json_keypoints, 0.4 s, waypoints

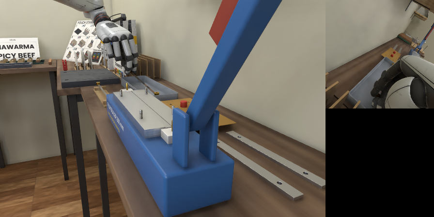R 650 397 63, 16 -13 -98, 20 -97 16, 0, tips 22 59 175, 35 79 178, 8 76 176, -14 61 80, -31 59 72. Base. Camera 411 -507 205, 37 88 -31, 92 -39 0
{"arm": {"points": [630.5, 413.4, 180.7, 648.2, 407.1, 61.8, 652.2, 387.7, 65.1], "thumb": [22.3, 59.1, 175.0], "index": [34.5, 78.6, 177.9], "middle": [7.9, 75.6, 176.2], "ring": [-14.2, 61.4, 79.5], "little": [-31.5, 59.4, 71.9]}, "base": [0.0, 0.0, 0.000]}

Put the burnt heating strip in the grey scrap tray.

{"arm": {"points": [630.0, 412.2, 171.5, 647.6, 407.9, 52.5, 652.1, 388.7, 55.5], "thumb": [23.6, 73.8, 169.2], "index": [31.7, 68.4, 174.1], "middle": [7.9, 70.5, 173.4], "ring": [-14.5, 60.9, 79.7], "little": [-31.1, 59.3, 71.9]}, "base": [-0.2, 0.1, 0.000]}
